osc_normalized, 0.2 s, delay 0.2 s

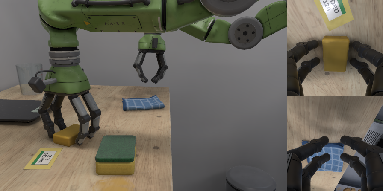R 517 -275 67, 4 15 -99, -96 -27 -8, 20, tips 18 -18 146, 18 17 146, -18 17 146, -18 -17 147. L 665 92 18, 0 0 -100, 94 -35 0, 58, tips 18 37 146, 18 -37 147, -18 -37 147, -18 37 147. Camera 461 593 240, 9 -96 -26, -100 -9 0

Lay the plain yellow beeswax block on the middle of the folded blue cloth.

[0.079, -0.183, 0.014, 0.143, -0.046, 0.027, 0.42, 0.000, -0.023, 0.000, 0.000, 0.019, 0.000, 0.000, 0.019, 0.000, 0.000, -0.020, 0.000, 0.003, -0.004, -0.001, 0.000, 0.000, 0.000, 0.58, 0.000, -0.053, -0.012, 0.000, 0.077, -0.022, 0.000, 0.074, -0.022, 0.000, -0.075, -0.022]
